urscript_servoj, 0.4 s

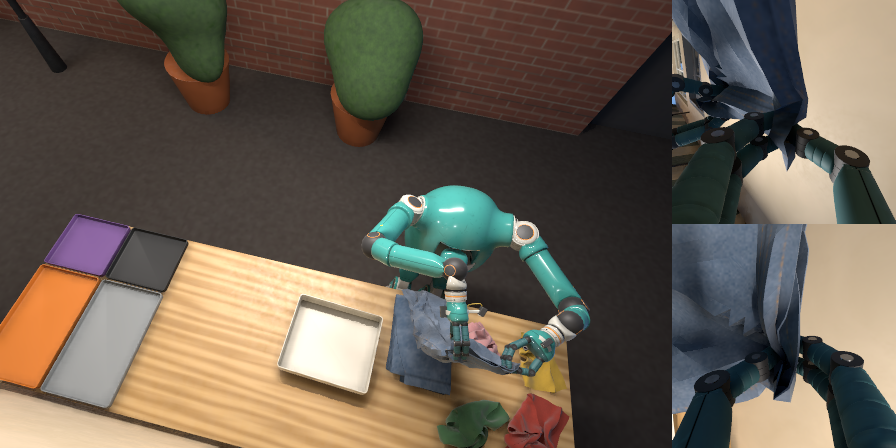R joints 116 52 -53 86 -115 77 -127, 603 -69 1416, 88 24 -41, 43 -1 90, 2, tips 0 -11 145, 12 8 148, -12 8 148. L joints 87 52 -24 90 -103 50 102, 607 75 1417, 69 -72 -6, 72 69 -5, 0, tips 0 7 144, 12 -8 146, -12 -5 146. Torso joints 483. Base. Camera 868 -424 2483, -48 -6 -87, -22 98 5
servoj([2.0231, 0.9092, -0.9174, 1.4959, -2.0096, 1.3476, -2.2144]) # right
rq_move(251) # right
set_thumb([0.000, -0.011, 0.145]) # right
set_index([0.012, 0.008, 0.148]) # right
set_middle([-0.012, 0.008, 0.148]) # right
servoj([1.5158, 0.9080, -0.4115, 1.5716, -1.7913, 0.8761, 1.7869]) # left
rq_move(255) # left
set_thumb([0.000, 0.007, 0.144]) # left
set_index([0.012, -0.008, 0.146]) # left
set_middle([-0.012, -0.005, 0.146]) # left
set_torso([0.483])
set_base([0.000, 0.000, 0.0000])

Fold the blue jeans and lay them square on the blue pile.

servoj([2.0219, 0.9103, -0.9163, 1.4966, -2.0104, 1.3461, -2.2151]) # right
rq_move(255) # right
set_thumb([0.000, 0.014, 0.132]) # right
set_index([0.012, -0.015, 0.135]) # right
set_middle([-0.012, -0.015, 0.136]) # right
servoj([1.5149, 0.9084, -0.4112, 1.5714, -1.7924, 0.8755, 1.7875]) # left
set_thumb([0.000, -0.015, 0.131]) # left
set_index([0.012, 0.010, 0.137]) # left
set_middle([-0.012, 0.014, 0.136]) # left
